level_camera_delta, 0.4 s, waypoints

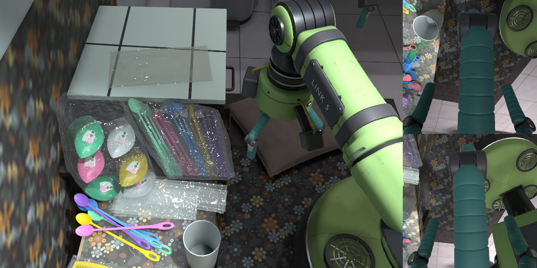R 272 492 683, 0 100 0, 74 0 67, 102. L 122 517 394, 0 100 0, 74 0 67, 102. Camera 888, 0 79 61, 100 0 0

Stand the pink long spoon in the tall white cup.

L489502494503497499500
